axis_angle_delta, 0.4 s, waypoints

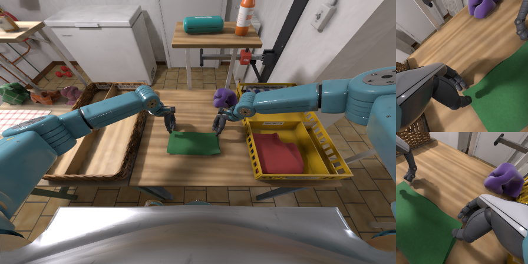R 482 -89 36, -39 33 -86, 92 9 -38, 30, tips 15 25 124, 21 69 125, 4 69 125. L 497 133 35, -41 -11 -90, -91 11 40, 25, tips 15 -27 124, 21 -67 125, 4 -67 125. Base. Head 0 57. Camera 127 0 581, 54 0 -84, 0 -100 0

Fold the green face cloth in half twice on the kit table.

right position: 1.1 -0.8 4.4; rotation: -0.04 -0.93 -0.37 4.2; gripper: 3.5; thumb: 0.0 -0.3 0.0; index: 0.0 0.3 0.0; middle: 0.0 0.3 0.0
left position: 1.1 0.9 4.4; rotation: -0.01 -0.97 0.22 4.1; gripper: 3.5; thumb: 0.0 0.5 0.0; index: 0.0 -0.5 0.0; middle: 0.0 -0.4 0.0
base: 0.0 0.0 0.0
